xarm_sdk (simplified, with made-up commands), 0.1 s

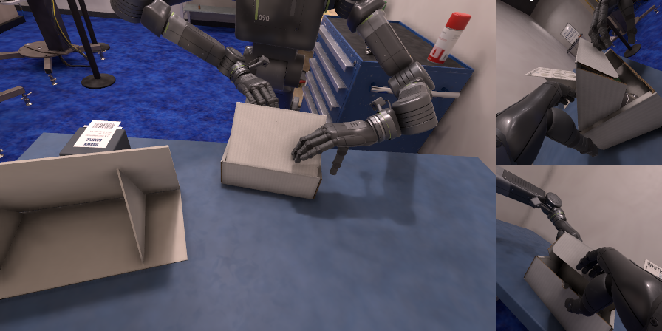R 398 54 111, 44 50 -74, 61 43 66, 57, tips 15 11 124, 21 83 125, 4 83 125, -13 83 122, -26 86 109. L 536 194 100, 24 -33 -91, -13 92 -37, 94, tips 15 8 124, 20 -102 125, 4 -101 126, -13 -101 121, -28 -101 104. Base. Camera 1017 109 503, -72 -11 -69, -23 97 8
right.set_servo_cartesian([398.0, 54.3, 111.2, 138.5, -6.6, 131.0])
right.set_gripper_position(505)
right.move_thumb(15.3, 10.7, 124.4)
right.move_index(20.9, 82.8, 125.4)
right.move_middle(4.3, 82.8, 125.3)
right.move_ring(-12.8, 83.0, 122.2)
right.move_little(-25.7, 85.9, 109.0)
left.set_servo_cartesian([535.6, 194.3, 100.3, -157.9, 9.9, -167.7])
left.set_gripper_position(833)
left.move_thumb(15.0, 7.7, 124.4)
left.move_index(19.8, -102.1, 125.1)
left.move_middle(3.7, -100.8, 125.6)
left.move_ring(-12.8, -101.5, 121.3)
left.move_little(-27.9, -100.9, 104.1)
base.move(0.0, 0.0, 0.0)

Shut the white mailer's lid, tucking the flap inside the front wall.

right.set_servo_cartesian([394.7, 54.6, 100.1, 138.9, -7.0, 131.0])
right.set_gripper_position(510)
right.move_thumb(15.4, 11.3, 124.4)
right.move_index(20.9, 82.5, 125.4)
right.move_middle(4.6, 83.3, 125.3)
right.move_ring(-12.3, 83.5, 121.4)
right.move_little(-27.4, 86.1, 109.3)
left.set_servo_cartesian([531.3, 193.7, 94.0, -158.2, 9.8, -168.1])
left.set_gripper_position(830)
left.move_thumb(15.1, 7.1, 124.6)
left.move_index(22.8, -101.1, 125.1)
left.move_middle(3.8, -101.0, 125.6)
left.move_ring(-12.7, -101.9, 121.1)
left.move_little(-27.9, -100.6, 104.4)
